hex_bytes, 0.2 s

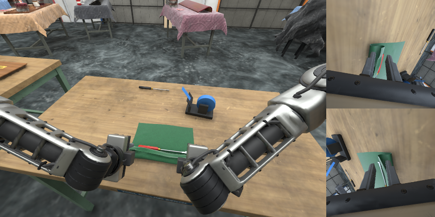R 90 416 212, 11 78 62, -13 63 -76, 24. L -114 417 243, 11 77 62, 13 -63 76, 24. Base. Camera 1316, 0 68 73, 100 0 0

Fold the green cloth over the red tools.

7FF81583387F8037FEC7580C7EE83178F803804C75800800800
